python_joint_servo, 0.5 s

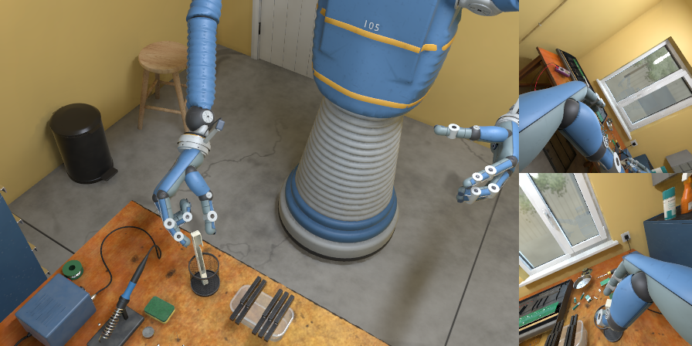R joints 94 17 44 61 -6 13 17, 1002 -82 186, 35 72 -60, 90 -44 1, 25, tips 26 39 198, 28 111 200, 11 69 118, -18 64 106. L joints 137 48 -28 136 -63 84 75, 541 408 352, 64 -76 -3, -76 -64 11, 154, tips 26 17 196, 37 -167 199, 7 -168 200, -22 -169 194. Torso joints 329. Camera 1557 406 1190, -60 -34 -73, -53 85 4
right.servo_j([1.634, 0.296, 0.767, 1.065, -0.109, 0.231, 0.300])
right.gripper.move(0.025)
right.move_thumb(0.026, 0.039, 0.198)
right.move_index(0.028, 0.111, 0.200)
right.move_middle(0.011, 0.069, 0.118)
right.move_ring(-0.018, 0.064, 0.106)
left.servo_j([2.395, 0.839, -0.480, 2.377, -1.096, 1.460, 1.308])
left.gripper.move(0.154)
left.move_thumb(0.026, 0.017, 0.196)
left.move_index(0.037, -0.167, 0.199)
left.move_middle(0.007, -0.168, 0.200)
left.move_ring(-0.022, -0.169, 0.194)
torso.move(0.329)

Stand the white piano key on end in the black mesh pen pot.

right.servo_j([1.884, 0.403, 0.650, 1.457, -0.021, 0.373, 0.289])
right.gripper.move(0.031)
right.move_thumb(0.027, 0.035, 0.198)
right.move_index(0.027, 0.114, 0.200)
right.move_middle(0.010, 0.070, 0.119)
